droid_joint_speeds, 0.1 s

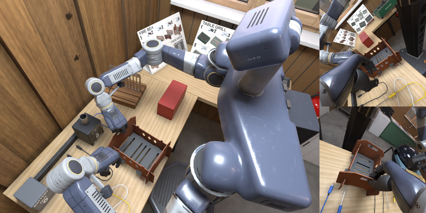R joints 11 82 -92 62 120 -91 -98, 433 5 1028, -1 -2 -100, -86 51 0, 0, tips 16 46 124, 24 51 125, 6 51 125, -10 43 56, -22 42 51. L joints 60 67 -69 98 105 -101 -68, 386 204 1090, -1 0 -100, 31 95 0, 22, tips 15 -28 124, 24 -66 125, 6 -65 125, -10 -40 66, -22 -39 59. Torso joints 684. Base. Camera 210 400 1793, 9 -60 -80, -97 -25 8

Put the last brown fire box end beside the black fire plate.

[-0.02, -0.11, -0.08, -0.08, -0.06, 0.09, -0.11, 1.00, 0.000, 0.000, 0.000, 0.000, 0.000, 0.000, 0.000, 0.000, 0.000, 0.000, 0.000, 0.000, 0.000, 0.000, 0.000, -0.01, 0.02, 0.02, 0.00, 0.02, -0.01, 0.02, 0.77, 0.000, 0.000, 0.000, 0.000, 0.000, 0.000, 0.000, 0.000, 0.000, 0.000, 0.000, 0.000, 0.000, 0.000, 0.000, -0.010, 0.000, 0.000, 0.00]
